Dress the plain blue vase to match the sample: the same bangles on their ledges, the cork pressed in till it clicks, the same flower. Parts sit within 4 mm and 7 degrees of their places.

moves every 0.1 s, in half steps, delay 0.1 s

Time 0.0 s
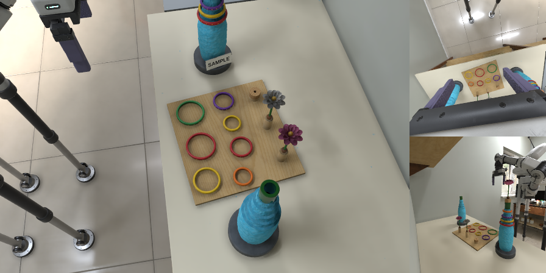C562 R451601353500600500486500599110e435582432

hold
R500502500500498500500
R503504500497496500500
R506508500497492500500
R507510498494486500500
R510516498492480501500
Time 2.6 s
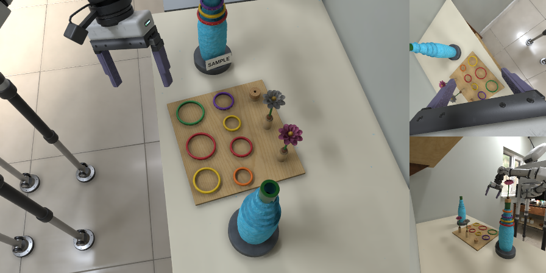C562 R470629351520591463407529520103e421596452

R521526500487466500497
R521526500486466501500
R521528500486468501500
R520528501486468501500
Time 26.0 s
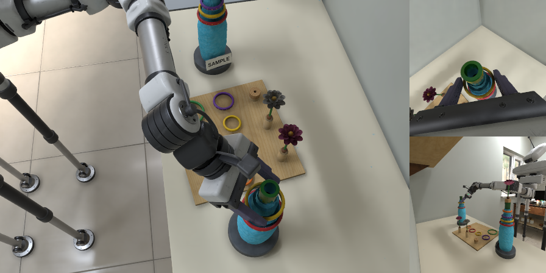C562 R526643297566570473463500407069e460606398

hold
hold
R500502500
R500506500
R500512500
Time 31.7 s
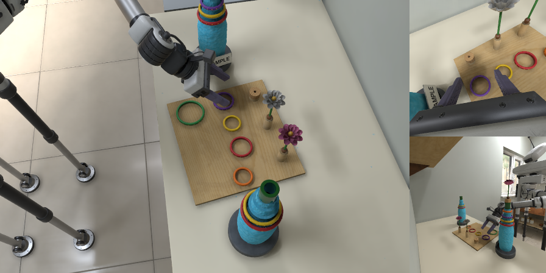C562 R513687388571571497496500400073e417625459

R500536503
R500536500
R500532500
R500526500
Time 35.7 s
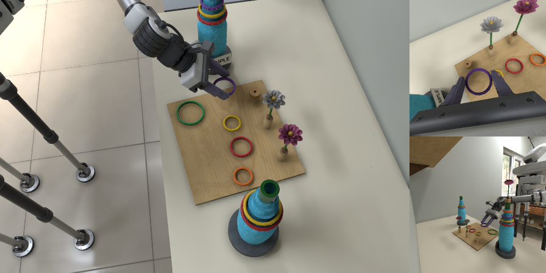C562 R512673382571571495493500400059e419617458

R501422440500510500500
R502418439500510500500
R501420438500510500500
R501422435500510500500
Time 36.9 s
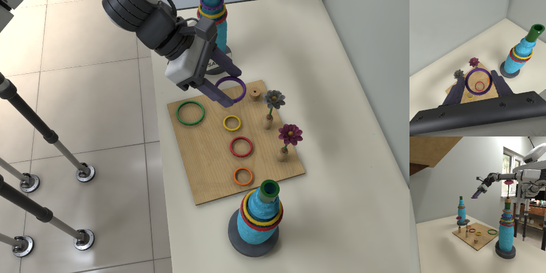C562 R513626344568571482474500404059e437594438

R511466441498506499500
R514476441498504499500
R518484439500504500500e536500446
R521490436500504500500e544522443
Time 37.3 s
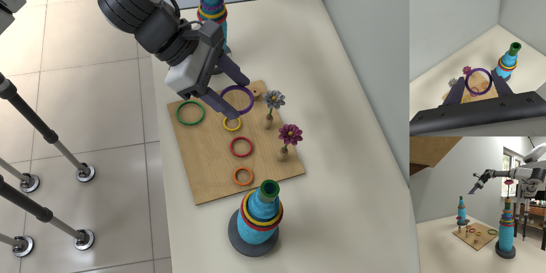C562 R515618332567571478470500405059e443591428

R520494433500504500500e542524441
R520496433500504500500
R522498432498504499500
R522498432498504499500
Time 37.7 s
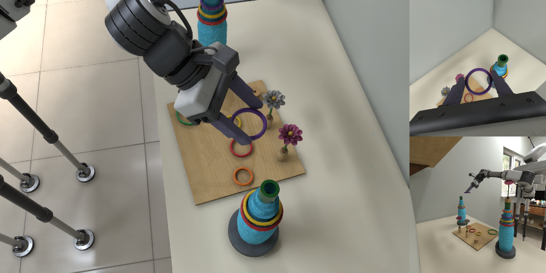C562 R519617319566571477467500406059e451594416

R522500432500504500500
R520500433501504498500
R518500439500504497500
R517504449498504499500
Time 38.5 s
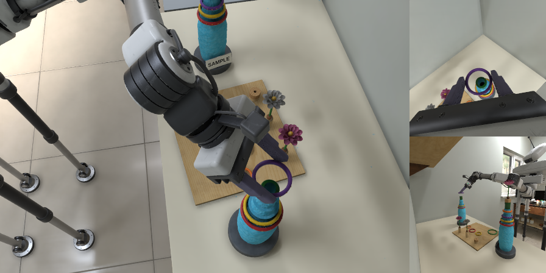C562 R526619297566571474463500407059e457595396

R500540497
R500542500
R502542501
R502542501
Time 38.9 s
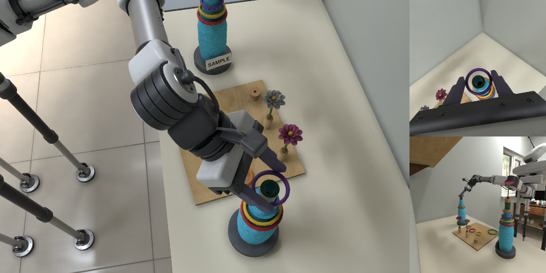C562 R526627297566571474463500407059e458599397

R500538500
R500532500
R500522500
R499516502
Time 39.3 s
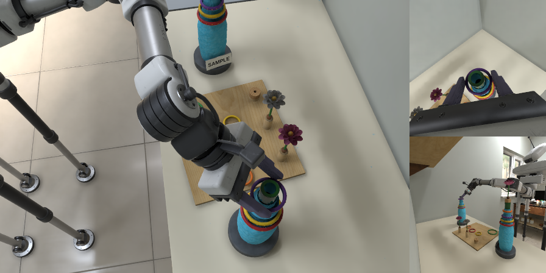C562 R527634297566571473463500407059e459602397

R499510502
R500504500
hold
hold
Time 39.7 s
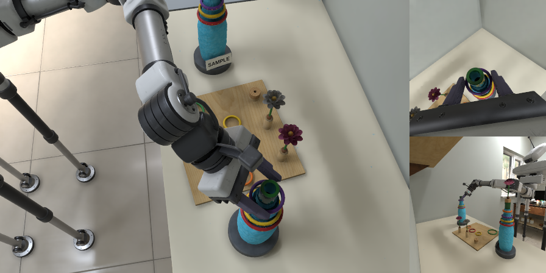C562 R527637297566571473463500407059e459603398

hold
R500502500
R499508502
R499514502
R500518500
R500518500
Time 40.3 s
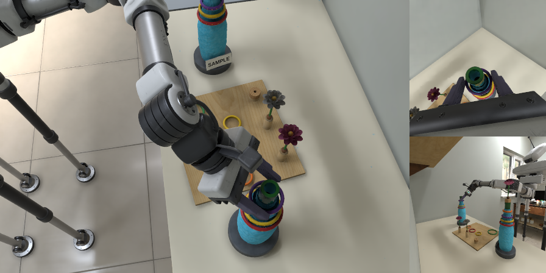C562 R526638297566571473463500407059e459604398

R500520500
R500520500
R500520500
R498520499
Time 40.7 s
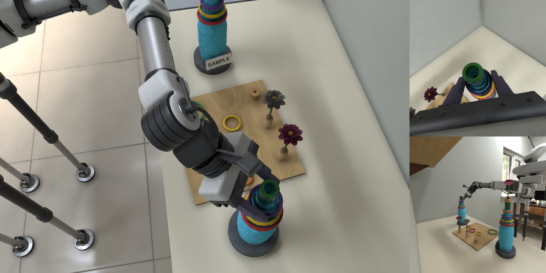C562 R527642297566571473463500407059e460606398

R500518500
R500512500
R500506500
hold
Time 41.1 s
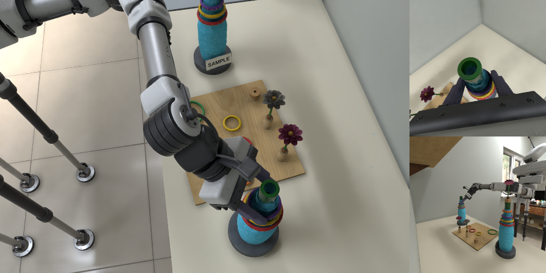C562 R526646297566571473463500407059e460608398

R500502500
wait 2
R500502500502500501517
hold
R500500500500500500500
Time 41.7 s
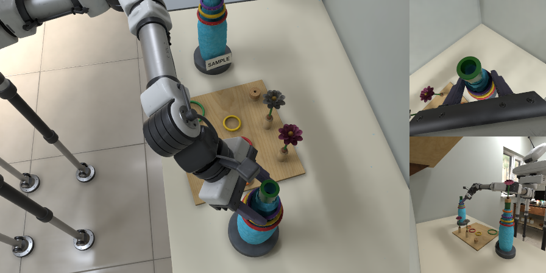C562 R526646297566571474463500407059e460608398

hold
hold
R500500500
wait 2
R494500500
R488498505
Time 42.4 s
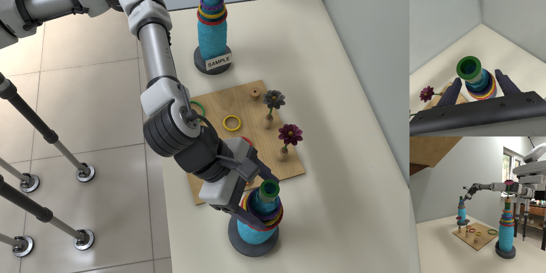C562 R526646297566571474463500407076e460608398

R477498509
R467496514
R456496518
R452496522
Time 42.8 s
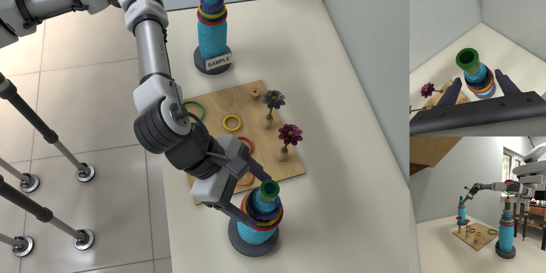C562 R522646298566571474463500407076e459607401

R449500522
R451504524
R464512524
R481524528500498500497
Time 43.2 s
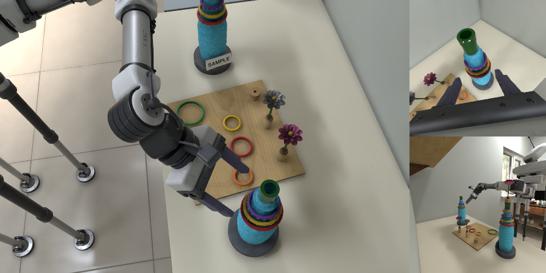C562 R512645303566571474463500407076e457606408

R503544537
R518560544502496501500
R528570550
R528574550500496500500
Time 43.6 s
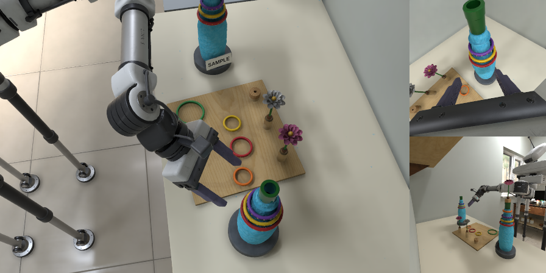C562 R511653310566571475464500407076e456610414

R526572549500496500497
R526568546500496500500
R525562542500498500497
R523558541500498500500e488526526
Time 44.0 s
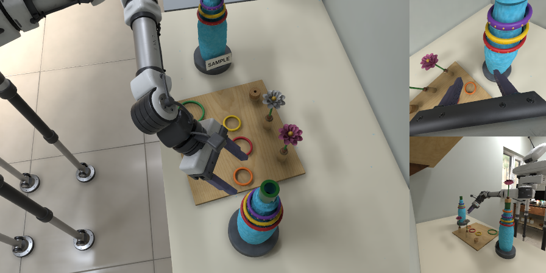C562 R517668320567571477466500406070e454618420

R520552535500498500500
R518550531500496500497
R515546523
R511542518
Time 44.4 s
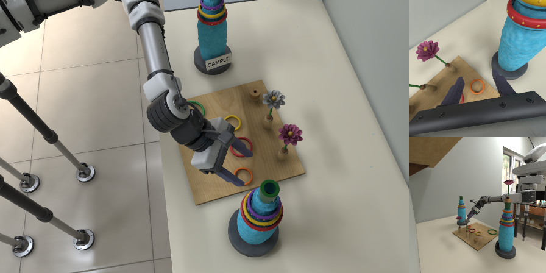C562 R521679327567571478468500405064e452624425

R508538512
R505538510
R502540504
R502540501e500520497
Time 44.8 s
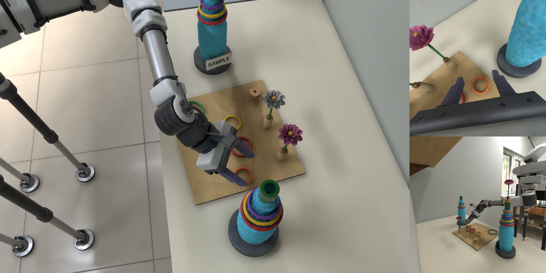C562 R523687330567571478469500405064e451629426

R500538500e500518497
R500532500e500516497
R499528502
R500520500
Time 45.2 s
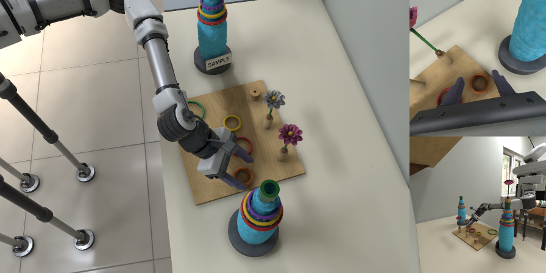C562 R523695330567571478469500405064e451633425

R500516500
R500510500
hold
hold
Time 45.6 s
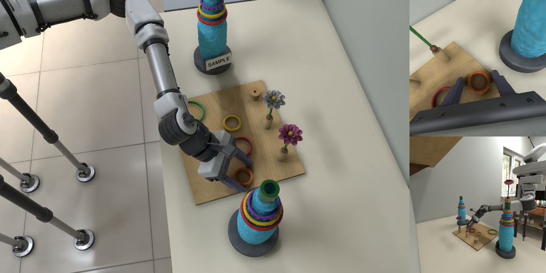C562 R523698330567571478469500405064e451635425

hold
R500502500500498500497
hold
hold
R500502500500500500497
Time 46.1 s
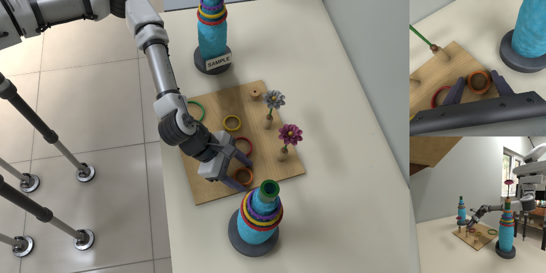C562 R523698330567571479469500405061e451636425

hold
R499502502500500500497
hold
R500502500500500500497
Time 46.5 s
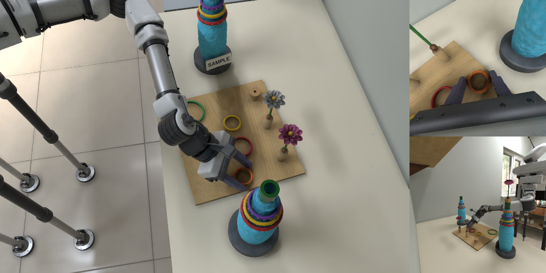C562 R523698330567571478469500405055e451636425

hold
R500502500500500500497
hold
R500502500500500500497
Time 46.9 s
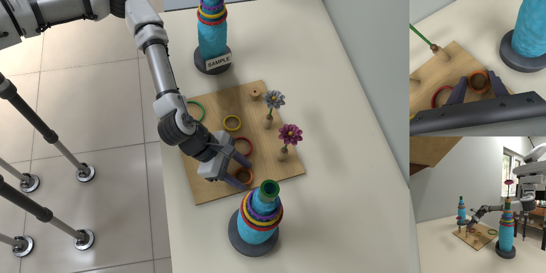C562 R523698330568570478469500405049e451636425

hold
hold
R500502500502500501497
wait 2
R500496500
R500488500
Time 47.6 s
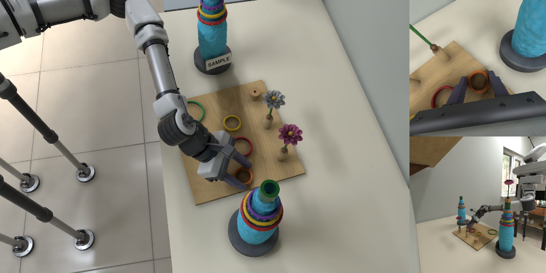C562 R523698330567571479470500405049e451636425

R500474500
R500460500
R500446500e502462504
R501438498e502456504
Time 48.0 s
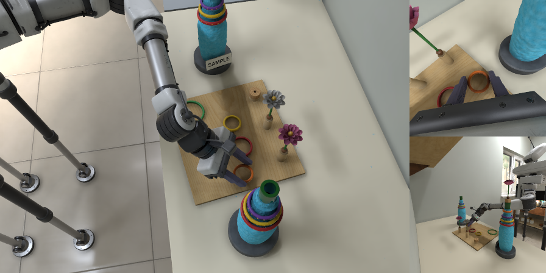C562 R523692331567571479470500405049e451633425

R500432497e500452506
R500428497500502500500
R498420496
R497412492
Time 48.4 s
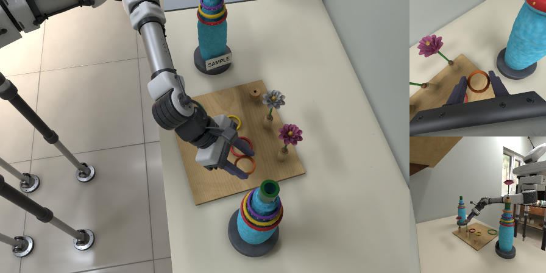C562 R523678330567571478469501405049e451624426

R496406489500502500500
R496404489
R495404490500502500500e495442496
R496404489500502500500e494440495
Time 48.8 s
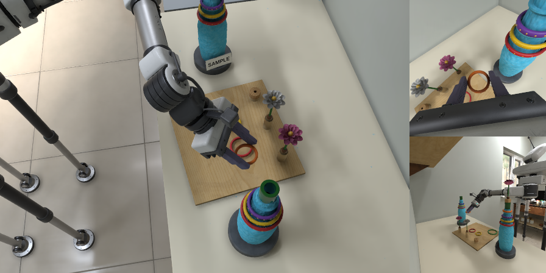C562 R522659328567571478468500405049e450614426

R496402489500504500500
R496404489
R496402489
R495406488500502500500
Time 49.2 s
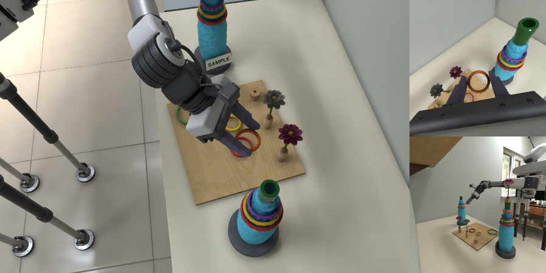C562 R521640326567571476466500406049e449603425

R497414482
R501426477500502500500
R505444467
R507458461500502500500
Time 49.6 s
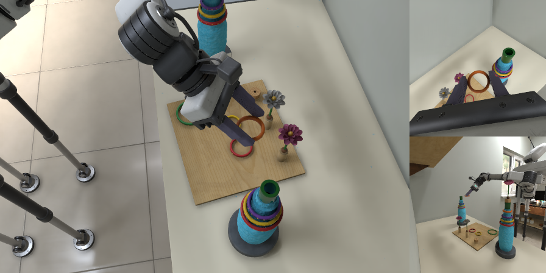C562 R521623322566571475465500406049e449595421

R509470455
R512478449
R514488441500502500500
R516494435
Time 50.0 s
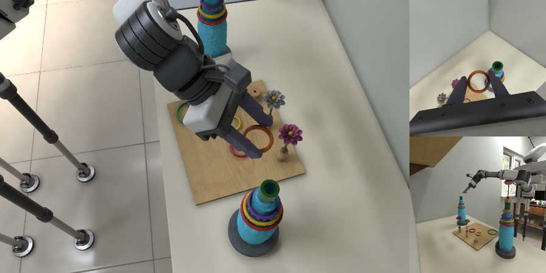C562 R522617313566571475464500407049e451591412

R516498435
R515500442
R511508457498502499500
R508516470
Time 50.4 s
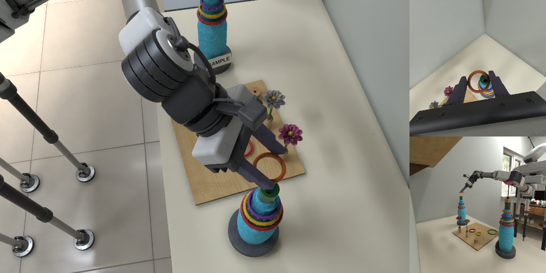C562 R526617300565571474463500407049e455591399

R504526483
R502532491
R500538497
R500540500
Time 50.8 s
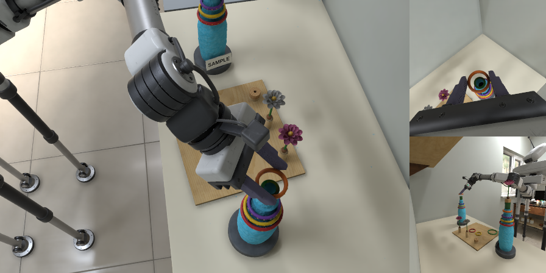C562 R526622297565571473462500407049e457594396

R500542500
R500542500
R500538500
R500532500
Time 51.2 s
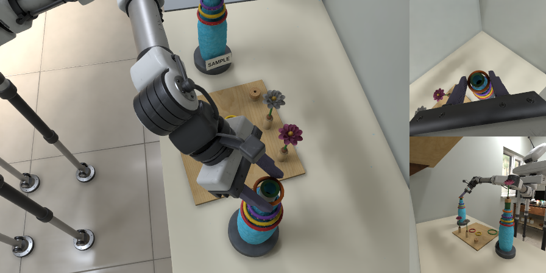C562 R526631297566571473462500407049e458597397

R500522500
R500514500
hold
R500502500
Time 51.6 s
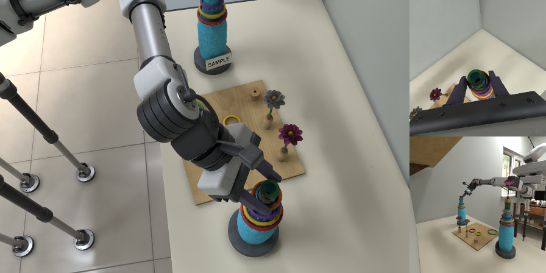C562 R526635297566571473462500407049e458599398

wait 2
R500502500
R500506500
R500510500
R500512500
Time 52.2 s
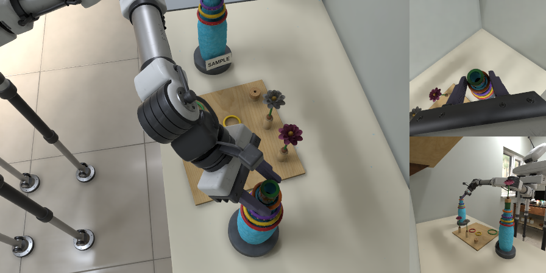C562 R526636297565571473462500407049e458600398

R500510500
R500510500
R500508500
R500506500
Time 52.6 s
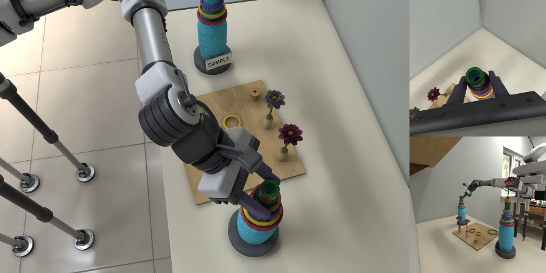C562 R526638297566571473462500407049e459601398

hold
R500502500
hold
hold
R500500500500500500517
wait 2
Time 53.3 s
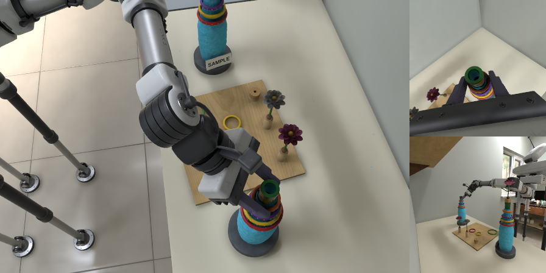C562 R526638297566571473462500407049e459601398

hold
hold
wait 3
R495500503
R488498505
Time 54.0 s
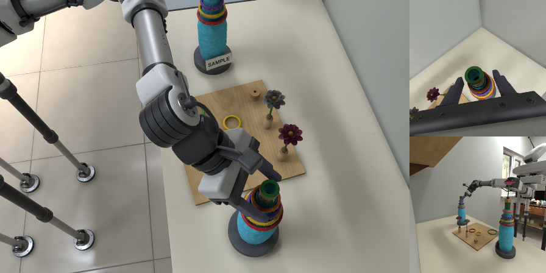C562 R526638297566571473462500407066e459601398

R477496509
R467496511
R456498518
R452498522
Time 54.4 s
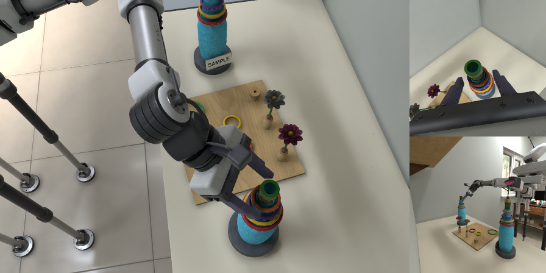C562 R522638298566571473462500407066e458600401

R457502529502498501500
R467506538502496504500
R483518554502494507500
R494528571501494508497
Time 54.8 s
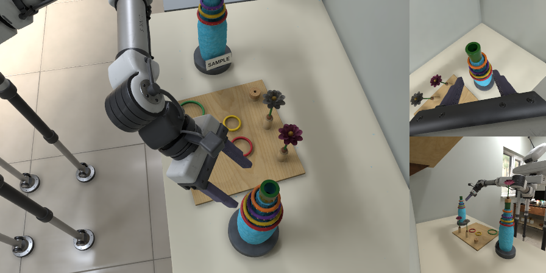C562 R514638304565571474464500407066e455599407

R501538585502492510500
R501540591504490511500
R501542593504490511500
R503544595504490511497e469510561
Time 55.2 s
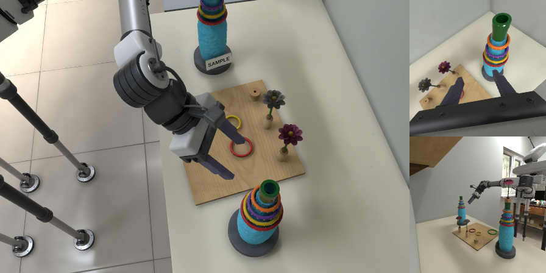C562 R513645320562575479469499405063e451601419

R503542595504490511500
R503540592504488511500
R501540593502488513500
R501540593502490513497
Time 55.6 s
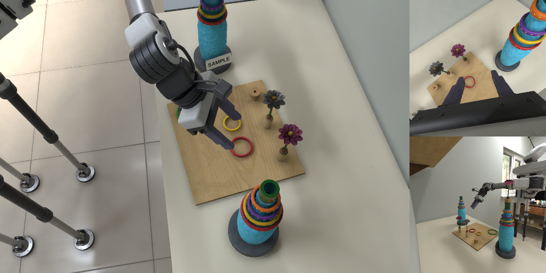C562 R513653339558580485476499403060e445604431

R503538595502490510500
R504538590502490510500
R505538586504490511500
R508536580504490511500
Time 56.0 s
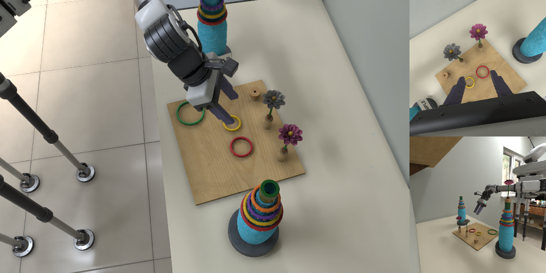C562 R514661358552585490483499401057e437608442

R513534571503492508500
R518536562502492507497
R524538555501492508500
R529538549502492510500
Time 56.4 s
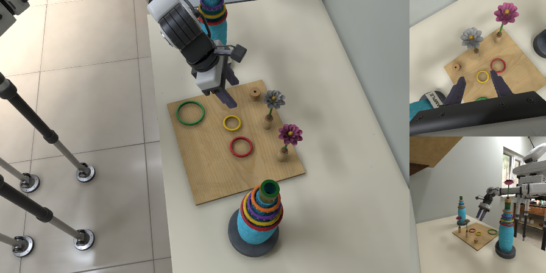C562 R516668373547588495489500401057e433611447

R533536544502494510500
R536538541501494508497
R537538540501492508500
R537536537501492508497
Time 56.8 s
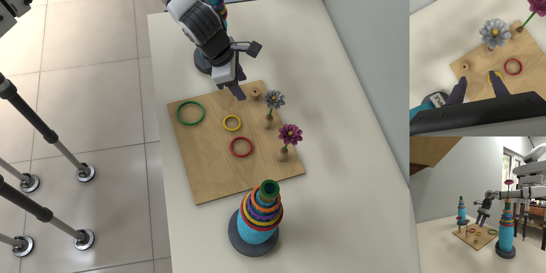C562 R523676382541591497494500400051e434615447

R535532530501494508500
R532530527500496506500
R525530524500496506500
R517530517
